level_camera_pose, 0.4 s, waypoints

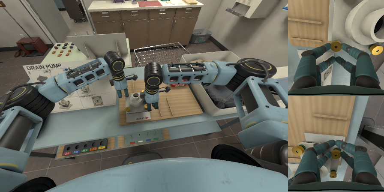R 33 461 266, 0 100 0, 26 0 -97, 0, tips 19 -8 127, 19 6 126, -19 18 131, -19 -19 131. L -122 462 344, 0 100 0, 25 0 -97, 21, tips 19 18 131, 19 -18 131, -19 -8 127, -19 7 126. Base. Head -9 54. Camera 582, 0 82 58, 100 0 0
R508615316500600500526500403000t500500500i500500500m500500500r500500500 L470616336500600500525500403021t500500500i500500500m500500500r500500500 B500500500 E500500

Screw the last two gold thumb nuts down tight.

R508615313500600500461500408000t500513492i500479486m500464478r500536478 L470615339500600500461500408005t500473487i500537477m500524485r500476485
